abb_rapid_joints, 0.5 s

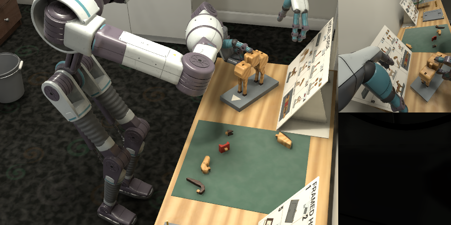R joints 96 -4 -100 106 23 -115 -64, 594 203 166, 97 -24 1, 2 2 -100, 29, tips 22 23 153, 22 89 154, 9 55 79. L joints 77 57 -37 94 94 -83 -17, 715 336 249, -20 -10 -97, -66 75 6, 119, tips 21 14 152, 30 -130 154, 6 -130 154. Torso joints 467. Camera 1038 -1330 1290, -35 66 -66, 91 41 -7
T_ROB_R: MoveAbsJ [96.1,-3.5,-99.6,106.1,22.8,-115.3,-63.9], vmax, fine, tool0;
T_ROB_R: g_MoveTo 28.7;
T_ROB_R: Set_thumb [22.3,22.8,153.5];
T_ROB_R: Set_index [22.1,88.8,154.4];
T_ROB_R: Set_middle [8.8,55.0,78.8];
T_ROB_L: MoveAbsJ [77.5,56.8,-37.3,93.7,94.0,-83.3,-17.0], vmax, fine, tool0;
T_ROB_L: g_MoveTo 119.0;
T_ROB_L: Set_thumb [21.4,13.6,151.9];
T_ROB_L: Set_index [29.9,-129.6,153.6];
T_ROB_L: Set_middle [5.8,-130.1,154.5];
Set_torso [467.0];

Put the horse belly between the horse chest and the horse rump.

T_ROB_R: MoveAbsJ [93.5,-3.1,-99.2,105.5,19.6,-115.3,-65.6], vmax, fine, tool0;
T_ROB_R: g_MoveTo 13.9;
T_ROB_R: Set_thumb [23.4,48.2,148.2];
T_ROB_R: Set_index [25.1,65.9,148.6];
T_ROB_R: Set_middle [8.8,55.1,78.7];
T_ROB_L: Set_thumb [21.4,13.5,151.9];
